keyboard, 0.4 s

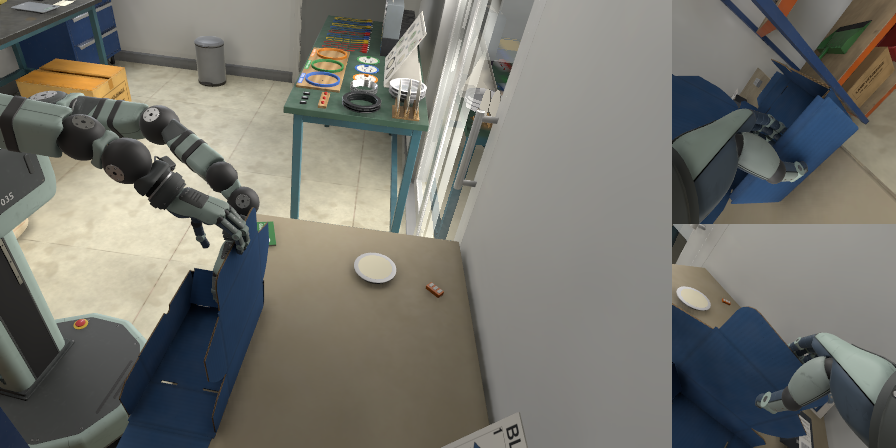R -148 525 585, 26 96 -4, 95 -26 -15, 60, tips 12 3 104, 18 76 105, 3 76 105, -11 76 103. L -182 759 685, -2 100 -10, 15 10 98, 42, tips 13 -14 104, 18 -68 105, 3 -68 105, -10 -66 102. Base. Camera 1628, 6 62 78, 100 -9 0

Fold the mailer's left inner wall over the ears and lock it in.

L> f10 w5 i3 l1 x32 thumb 1 -10 -3 index 0 12 -3 middle 0 8 -1 ring 0 6 0
